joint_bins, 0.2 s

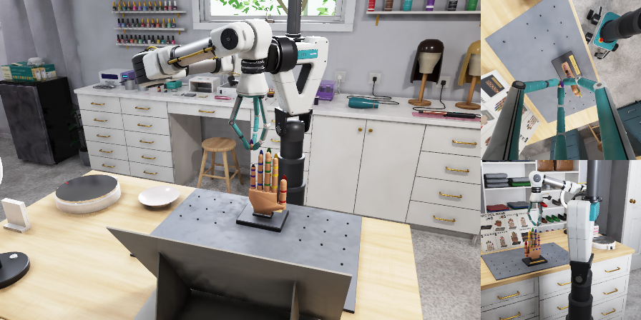R joints 72 83 -55 114 -85 107 132, 371 -385 259, 0 0 -100, 20 98 0, 9, tips 0 -11 199, 10 5 199, -8 5 199. Torso joints 444. Base. Camera 1187 -799 611, -83 39 -40, 42 91 -1

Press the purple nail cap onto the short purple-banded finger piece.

119 134 124 138 125 115 174 0 128 128 128 128 128 128 128 128 128 128 128 128 128
